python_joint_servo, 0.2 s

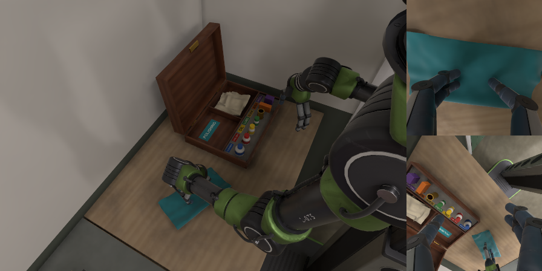R joints -3 -43 141 -28 -69 -134, 254 -260 247, 0 0 -100, -77 64 0, 110, tips 0 -64 146, 12 63 147, -12 63 147. L joints -13 9 62 38 -79 73, 457 68 23, 2 4 -100, -35 -94 -4, 49, tips 0 34 146, 12 -33 147, -12 -33 147. Torso joints 837. Base. Camera 173 450 983, 32 -52 -79, -87 -49 -3
right.servo_j([-0.055, -0.744, 2.465, -0.486, -1.209, -2.335])
right.gripper.move(0.110)
right.move_thumb(0.000, -0.064, 0.146)
right.move_index(0.012, 0.063, 0.147)
right.move_middle(-0.012, 0.063, 0.147)
left.servo_j([-0.236, 0.156, 1.091, 0.664, -1.384, 1.276])
left.gripper.move(0.049)
left.move_thumb(0.000, 0.034, 0.146)
left.move_index(0.012, -0.033, 0.147)
left.move_middle(-0.012, -0.033, 0.147)
torso.move(0.837)
base.move(0.000, 0.000, 0.000)

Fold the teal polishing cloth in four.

right.gripper.move(0.111)
left.servo_j([-0.234, 0.160, 1.075, 0.665, -1.375, 1.267])
left.gripper.move(0.050)
left.move_thumb(0.000, 0.033, 0.146)
left.move_index(0.012, -0.032, 0.147)
left.move_middle(-0.012, -0.032, 0.146)
